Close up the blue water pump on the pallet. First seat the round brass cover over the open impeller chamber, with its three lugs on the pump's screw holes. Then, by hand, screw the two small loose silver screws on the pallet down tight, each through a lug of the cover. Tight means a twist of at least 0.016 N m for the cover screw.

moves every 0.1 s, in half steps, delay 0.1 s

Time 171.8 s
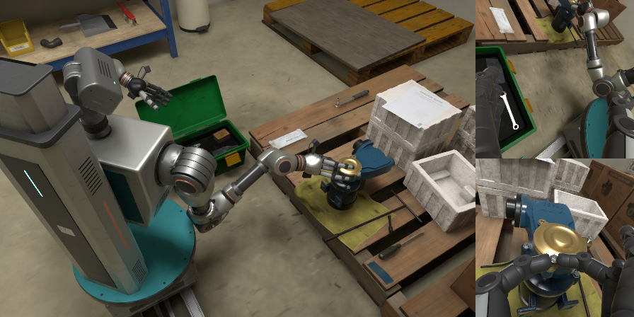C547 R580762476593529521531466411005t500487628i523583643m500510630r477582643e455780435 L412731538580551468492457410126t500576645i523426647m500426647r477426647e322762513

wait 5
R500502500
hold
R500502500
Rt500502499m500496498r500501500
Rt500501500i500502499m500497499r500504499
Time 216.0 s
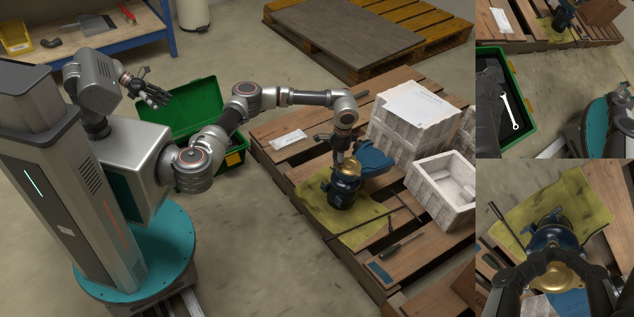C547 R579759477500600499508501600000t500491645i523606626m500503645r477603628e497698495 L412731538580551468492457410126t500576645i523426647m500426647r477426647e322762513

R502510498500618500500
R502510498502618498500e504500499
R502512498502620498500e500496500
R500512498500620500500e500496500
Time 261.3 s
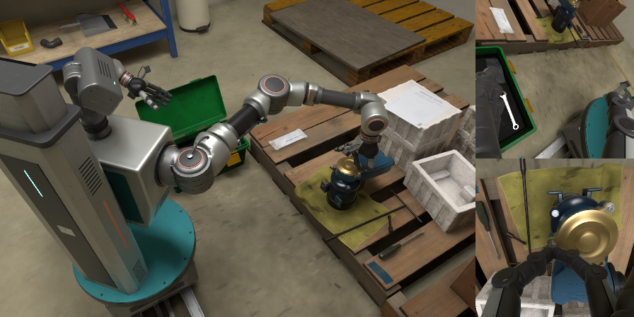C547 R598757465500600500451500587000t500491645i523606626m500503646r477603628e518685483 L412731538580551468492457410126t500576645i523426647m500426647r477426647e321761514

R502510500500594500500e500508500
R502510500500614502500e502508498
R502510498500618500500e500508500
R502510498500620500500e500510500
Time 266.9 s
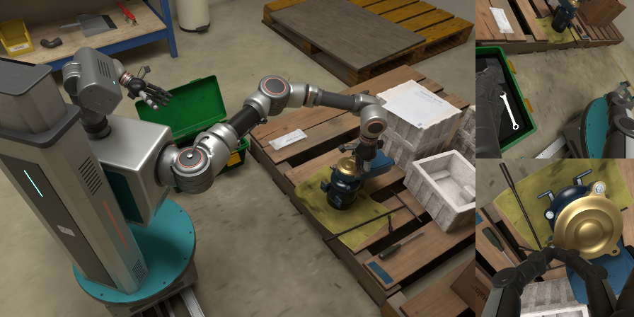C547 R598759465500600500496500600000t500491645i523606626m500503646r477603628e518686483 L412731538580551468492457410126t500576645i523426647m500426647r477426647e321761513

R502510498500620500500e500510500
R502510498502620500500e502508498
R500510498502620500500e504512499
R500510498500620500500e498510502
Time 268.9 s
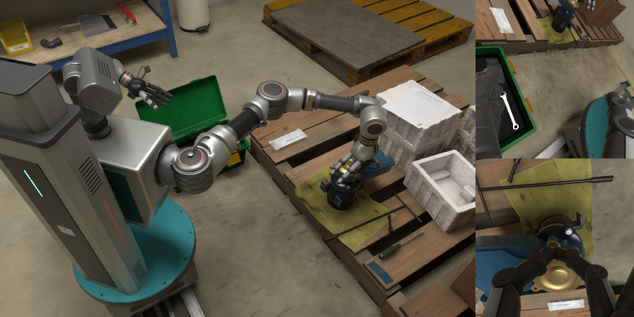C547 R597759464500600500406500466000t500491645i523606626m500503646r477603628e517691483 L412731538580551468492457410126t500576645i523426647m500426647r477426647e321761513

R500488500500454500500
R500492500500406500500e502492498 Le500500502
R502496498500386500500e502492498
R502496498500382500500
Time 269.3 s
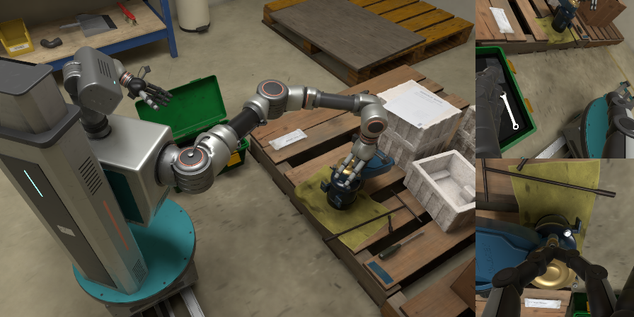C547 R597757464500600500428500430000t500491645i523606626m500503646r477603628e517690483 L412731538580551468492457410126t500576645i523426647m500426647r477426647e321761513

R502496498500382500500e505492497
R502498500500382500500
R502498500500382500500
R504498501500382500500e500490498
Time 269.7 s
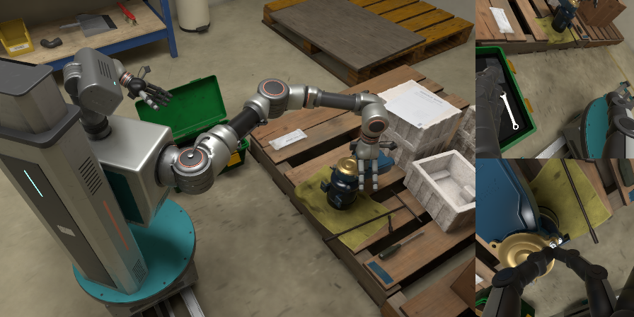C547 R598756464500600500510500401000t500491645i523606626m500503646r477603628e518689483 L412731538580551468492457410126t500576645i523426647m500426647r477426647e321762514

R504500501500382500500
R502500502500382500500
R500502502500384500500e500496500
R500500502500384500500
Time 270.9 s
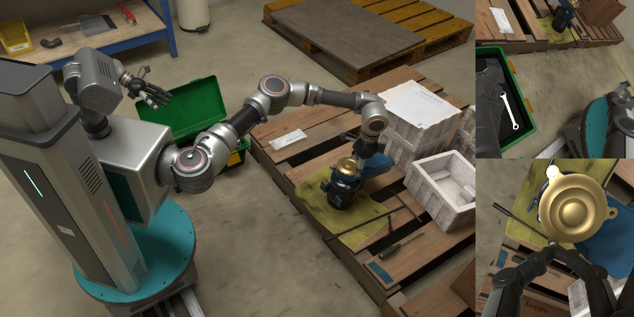C547 R598756465500600500534500594000t500491645i523606626m500503646r477603628e518685483 L412731538580551468492457410126t500576645i523426647m500426647r477426647e321761514

R498498500500382500500e500486498
R498500500498392500500
R498500500498434500500
R500502500500476500500
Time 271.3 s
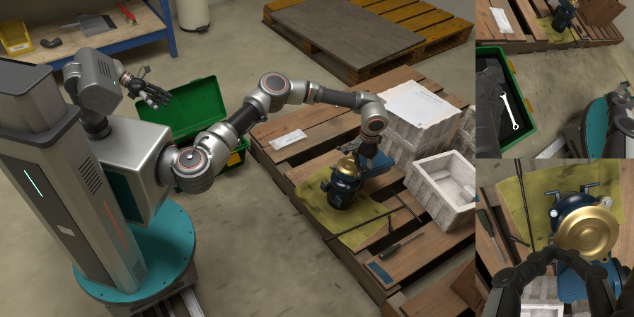C547 R597756465500600500455500589000t500491645i523606626m500503646r477603628e518682482 L412731538580551468492457410126t500576645i523426647m500426647r477426647e321761514

hold
hold
R500514500
R500526500500508500500
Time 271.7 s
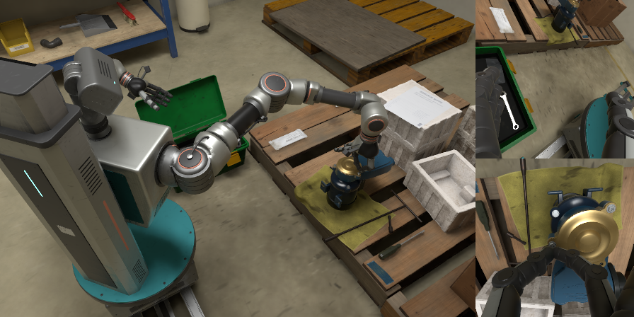C547 R598756465500600500450500587000t500491645i523606626m500503646r477603628e518682482 L412731538580551468492457410126t500576645i523426647m500426647r477426647e321761514

R500522500500550500500
R502510500500594500500e500508500
R502510500500614502500e502508498
R502510500500620502500e502510498
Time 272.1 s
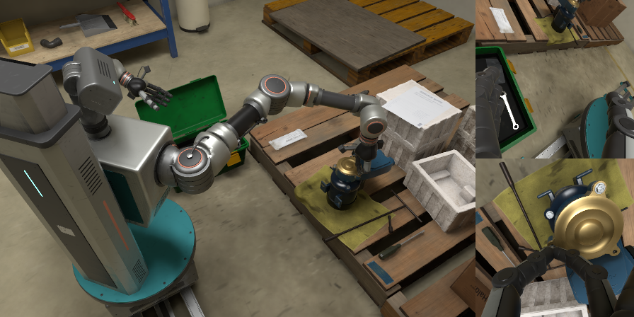C547 R598759465500600500495500600000t500491645i523606626m500503646r477603628e518685482 L412731538580551468492457410126t500576645i523426647m500426647r477426647e321761513

R502510500500620500500
R500510498502620500500
R500510498502620500500e500508500
R500510498500620502500e502508498
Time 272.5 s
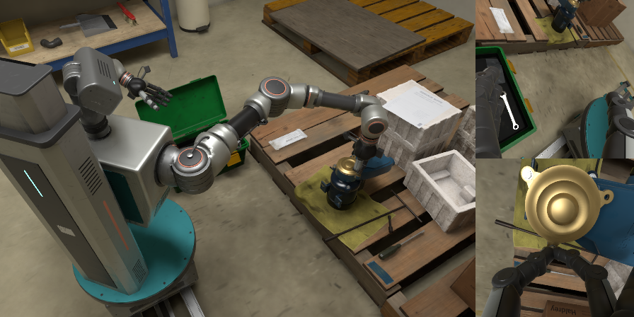C547 R598759465500600500575500566000t500491645i523606626m500503646r477603628e518687482 L412731538580551468492457410126t500576645i523426647m500426647r477426647e321761513

R500510498500620502500e502510498
R498510498500618500500e498508502
R498510498500618500500e498508502
R498510500500620500500e495510503
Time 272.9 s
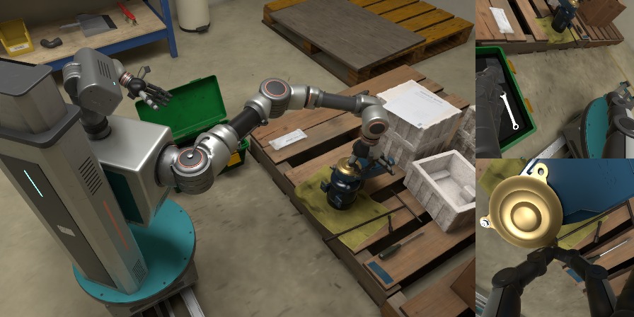C547 R599759464500600500596500471000t500491645i523606626m500503646r477603628e519688482 L412731538580551468492457410126t500576645i523426647m500426647r477426647e321762514

R496510499500620500500e493510505
R496510499500618500500e495508503
R496510499502618500500e495508503
R496510501502620500500e497512504
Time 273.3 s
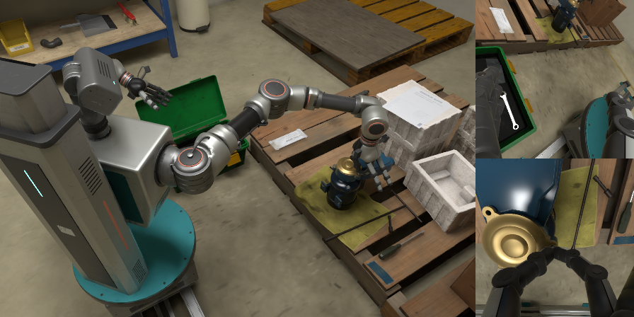C547 R598759464500600500547500412000t500491645i523606626m500503646r477603628e518689482 L412731538580551468492457410126t500576645i523426647m500426647r477426647e321761514

R496510501500620502500e497512504
R496510501500618502500e498506502
R497510504500618502500e497504504
R497510504500620500500e497506504
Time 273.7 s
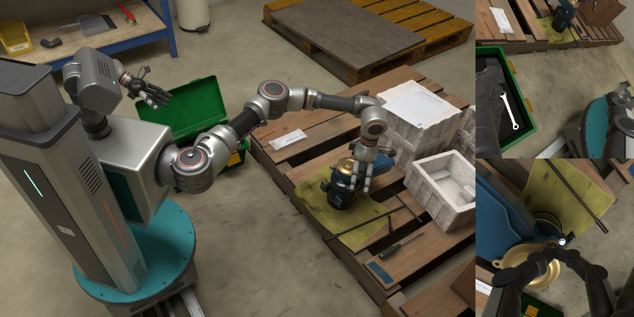C547 R598759464500600500461500408000t500491645i523606626m500503646r477603628e518690483 L412731538580551468492457410126t500576645i523426647m500426647r477426647e321761513

R497510504500620500500e497506504
R497508504500610502500
R499500504500570502500
R500490502500518500500
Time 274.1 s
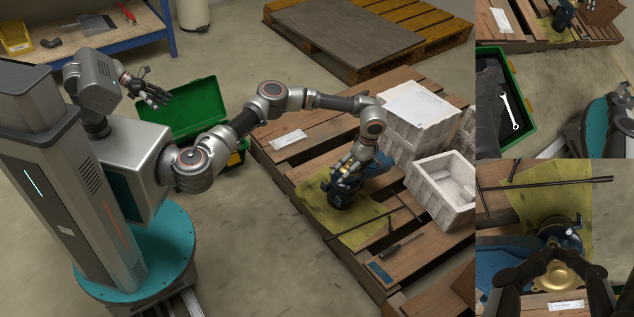C547 R597759464500600500405500469000t500491645i523606626m500503646r477603628e517691483 L412731538580551468492457410126t500576645i523426647m500426647r477426647e321761513

R500488500500454500500
R500492498500406500500
R502498498500386500500e505492497
R502496498500382500500
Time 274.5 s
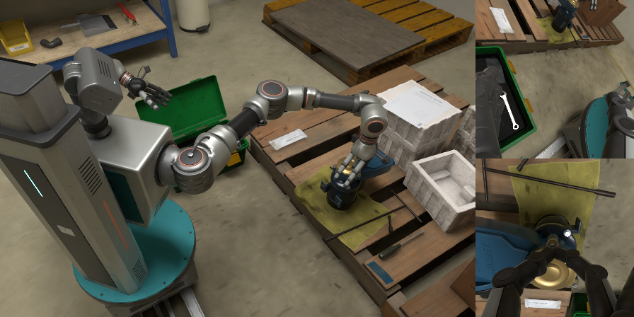C547 R597757464500600500428500430000t500491645i523606626m500503646r477603628e517690483 L412731538580551468492457410126t500576645i523426647m500426647r477426647e321761514

R502494498500382500500e505488497
R502498500500382500500
R502498500500382500500
R502498500500382500500e502496498
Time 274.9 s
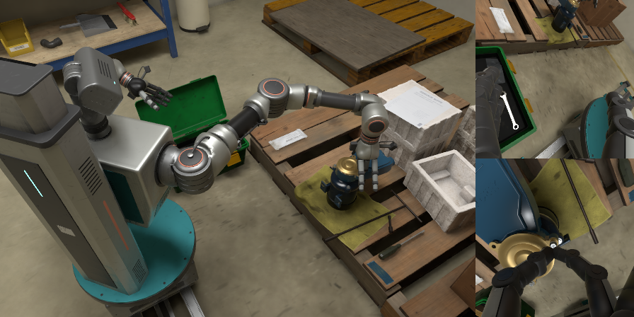C547 R598756464500600500510500401000t500491645i523606626m500503646r477603628e518688483 L412731538580551468492457410126t500576645i523426647m500426647r477426647e321761514

R502500500500382500500
R502500502500382500500e505488497
R502502502500382500500
R502500502500382500500
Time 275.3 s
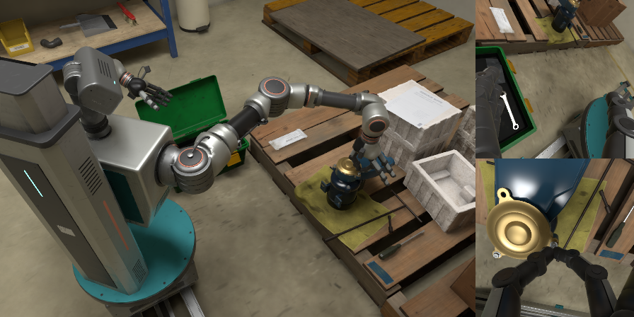C547 R598756465500600500584500446000t500491645i523606626m500503646r477603628e518687482 L412731538580551468492457410126t500576645i523426647m500426647r477426647e321761513

R502500502500384500500e498494500
R500500502500384500500
R498500502500382500500e500492500
R498500502500382500500
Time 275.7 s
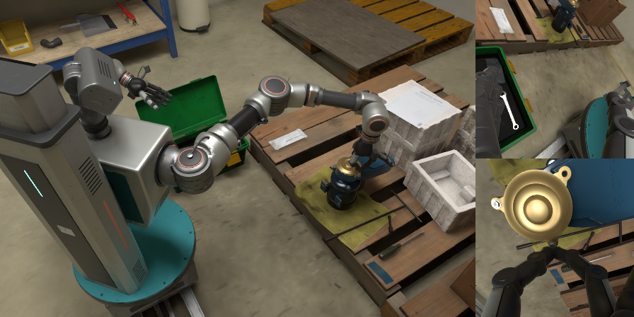C547 R598756465500600500595500532000t500491645i523606626m500503646r477603628e518686482 L412731538580551468492457410126t500576645i523426647m500426647r477426647e321761514

R500500502500382500500e498490500
R500500502500382500500
R498500502500382500500e502490498
R496500499500382500500
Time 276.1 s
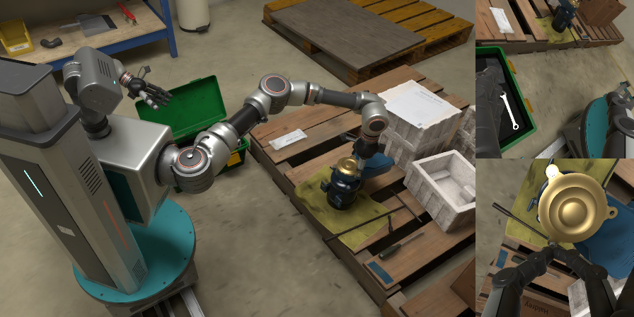C547 R598756465500600500534500594000t500491645i523606626m500503646r477603628e518684482 L412731538580551468492457410126t500576645i523426647m500426647r477426647e321761513

R496500499500382500500e500486498
R498500502500390500500
R500500500498432500500
R500500500
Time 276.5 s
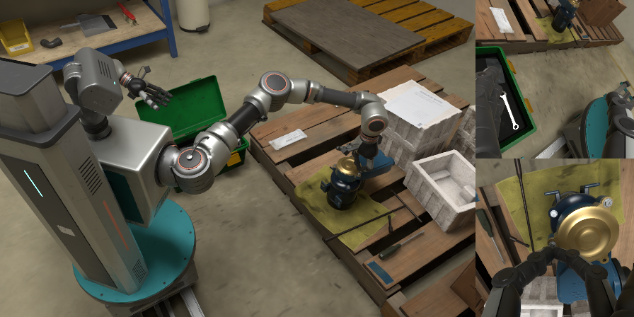C547 R598756465500600501454499589000t500491645i523606626m500503646r477603628e518681482 L412731538580551468492457410126t500576645i523426647m500426647r477426647e321762514

hold
R500500500500500500500
hold
hold
R500514500
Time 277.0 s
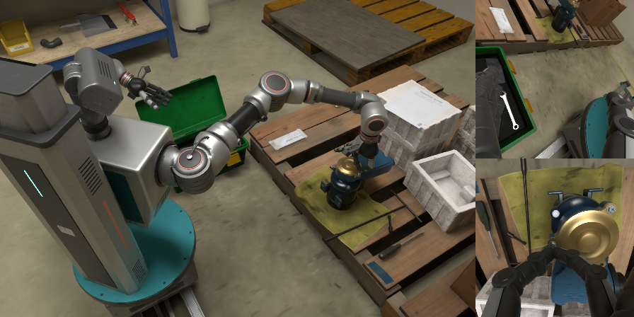C547 R598756465500600500450500587000t500491645i523606626m500503646r477603628e518681482 L412731538580551468492457410126t500576645i523426647m500426647r477426647e321761514

R500528500500508500500
R500522500500550500500
R502510502500594500500e500508500
R502510500500616500500e504508499
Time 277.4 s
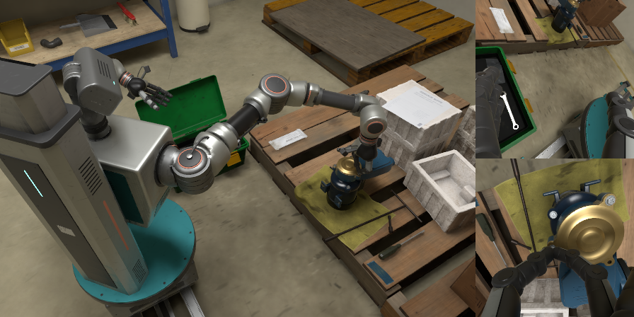C547 R598759465500600500474500597000t500491645i523606626m500503646r477603628e518684482 L412731538580551468492457410126t500576645i523426647m500426647r477426647e321761514

R502510500502620500500e504512499
R502510498502620500500e504514499
R502510498500620500500e502514500
R500510498500618500500e502510500
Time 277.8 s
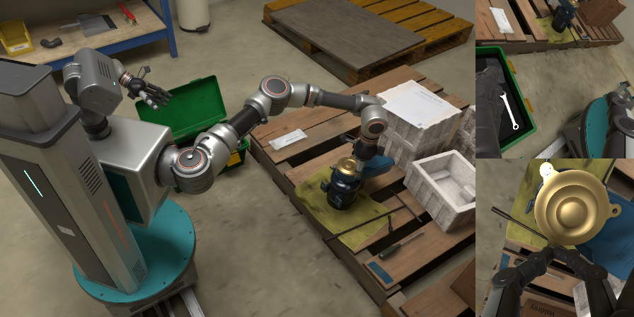C547 R598759465500600500559500581000t500491645i523606626m500503646r477603628e518685482 L412731538580551468492457410126t500576645i523426647m500426647r477426647e321762514

R500510498502618500500e500508500
R498510498502620500500e502514500
R498510498500620502500e498514502
R498510498500618502500e500508500
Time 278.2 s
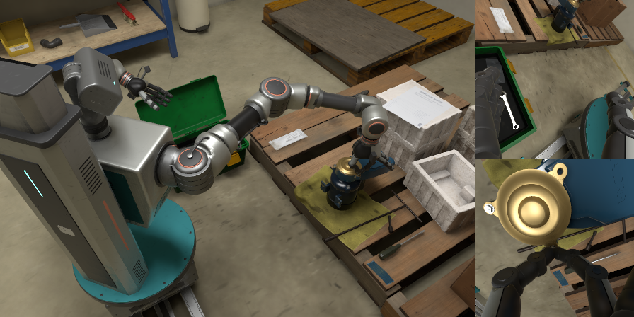C547 R599759465500600500600500493000t500492644i523606626m500504646r477603628e519688482 L412731538580551468492457410126t500576645i523426647m500426647r477426647e321761514

R498510498500618500500e498506502
R496510499500620500500e493510505
R496510499500620500500e493512505
R496510499500618500500e500510502
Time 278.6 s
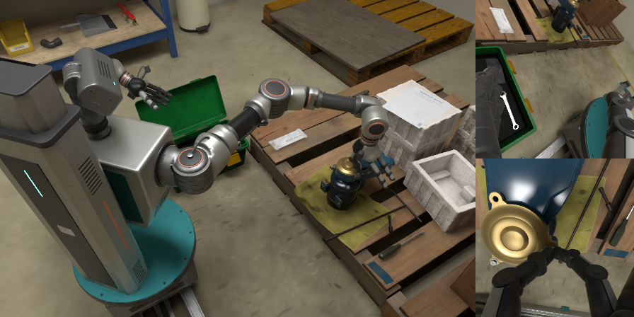C547 R598759464500600500566500424000t500492644i523606626m500504646r477603628e518688482 L412731538580551468492457410126t500576645i523426647m500426647r477426647e321762514

R496510499500618502500e498508502
R496510501500620502500e498508502
R496510501500620500500e493508505
R496510501500620500500e495508503
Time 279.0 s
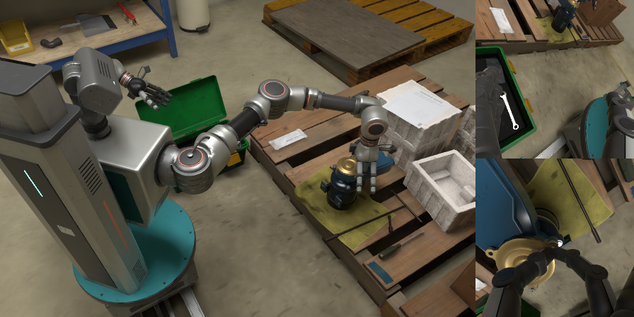C547 R598759464500600500482500402000t500492644i523606626m500504646r477603628e518689483 L412731538580551468492457410126t500576645i523426647m500426647r477426647e321761513

R497510504500618500500e497510504
R497510504500618502500e497506504
R497508504502612502500
R500500502502570500500
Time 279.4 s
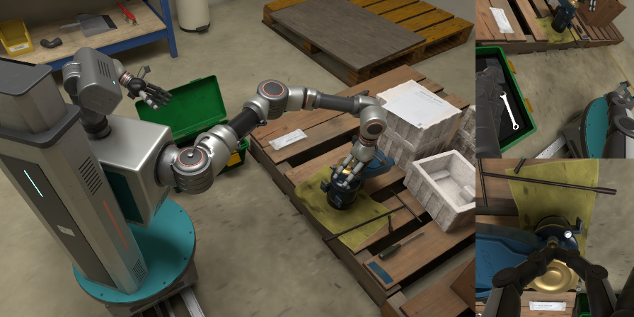C547 R597759464500600500412500452000t500491645i523606626m500503646r477603628e517690483 L412731538580551468492457410126t500576645i523426647m500426647r477426647e321761514

R500492502500516500500
R500488500500454500500
R500490498500406500500e502490498
R502496498500386500500e505490497
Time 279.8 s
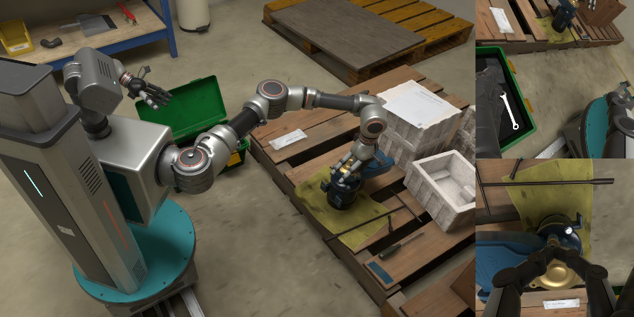C547 R597757464500600500415500447000t500491645i523606626m500503646r477603628e517690484 L412731538580551468492457410126t500576645i523426647m500426647r477426647e321761514

R502496498500382500500
R502496498500382500500e505494497
R502496498500382500500
R502498500500382500500e502494498
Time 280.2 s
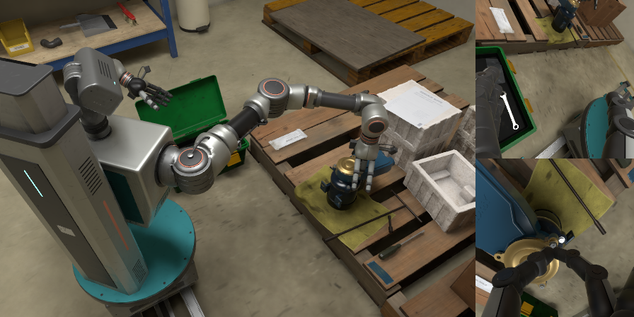C547 R598757464500600500488500401000t500491645i523606626m500503646r477603628e518688483 L412731538580551468492457410126t500576645i523426647m500426647r477426647e321762514

R502500502500382500500
R504500503500384500500e500490498
R502502502500384500500
R502498500500382500500
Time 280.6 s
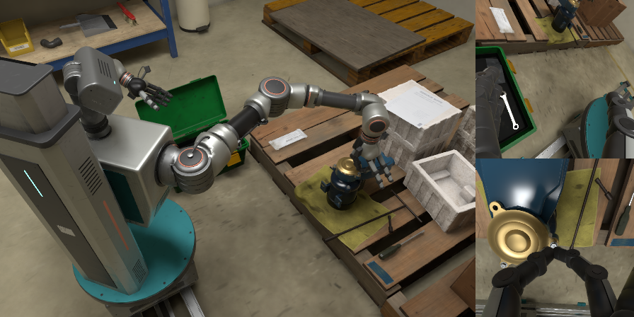C547 R598756464500600500570500428000t500491645i523606626m500503646r477603628e518687482 L412731538580551468492457410126t500576645i523426647m500426647r477426647e321761513

R502500502500382500500e498492500
R502502502500382500500
R500500502500382500500
R500500502500382500500e498488500
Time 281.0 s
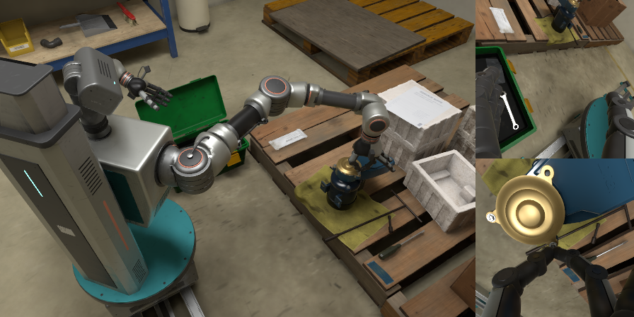C547 R599756465500600500599500510000t500491645i523606626m500503646r477603628e518685482 L412731538580551468492457410126t500576645i523426647m500426647r477426647e321761514

R498500502500382500500
R498500502500382500500
R498500502500382500500e502488498
R498500502500384500500
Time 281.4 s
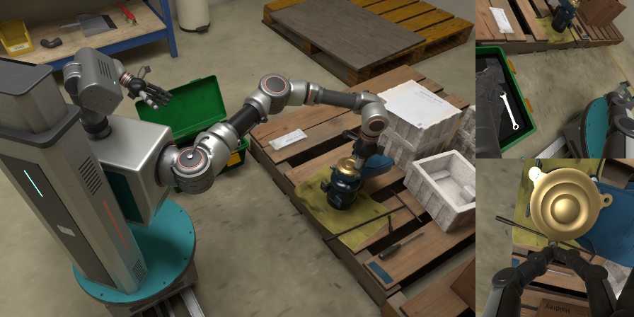C547 R598757465500600500554500584000t500491645i523606626m500503646r477603628e518684482 L412731538580551468492457410126t500576645i523426647m500426647r477426647e321761514

R498500502500384500500
R498500502500382500500e500488498
R498498500500390500500
R498500498500432500500
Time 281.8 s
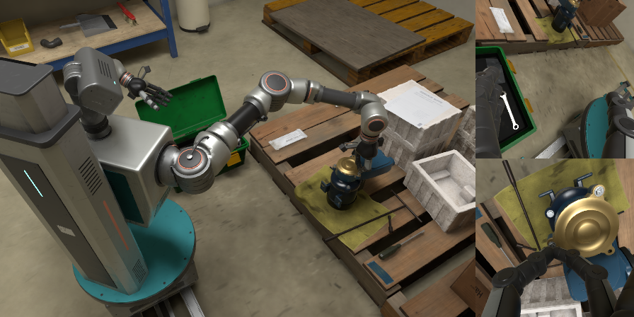C547 R598756465500600501460499592000t500491645i523606626m500503646r477603628e518680482 L412731538580551468492457410126t500576645i523426647m500426647r477426647e321761514

R500502500498476500500
R500500500
hold
R500502500
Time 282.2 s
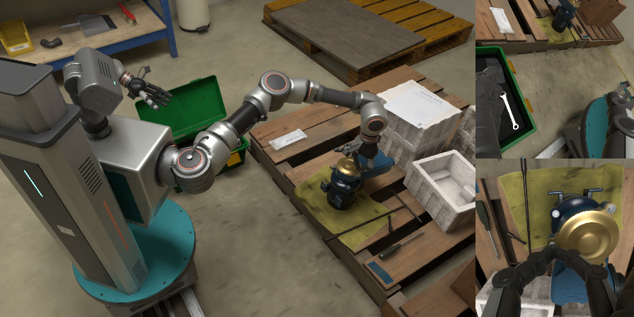C547 R597756465500600500450500587000t500491645i523606626m500503646r477603628e518681482 L412731538580551468492457410126t500576645i523426647m500426647r477426647e321761514

R500516500
R500526500500508500500
R502520500500550500500e504512499
R502510500502594500500e506508497
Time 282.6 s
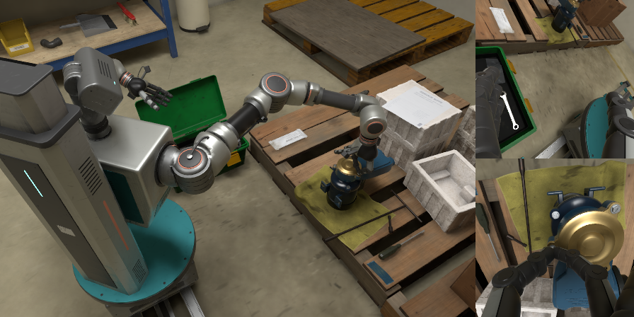C547 R598759465500600500457500590000t500492644i523606626m500504646r477603628e518682482 L412731538580551468492457410126t500576645i523426647m500426647r477426647e321761514

R502510500502614502500e502510498
R502510500500620502500e500514500
R502510500500620500500e500516502
R500510500500620500500e500516502
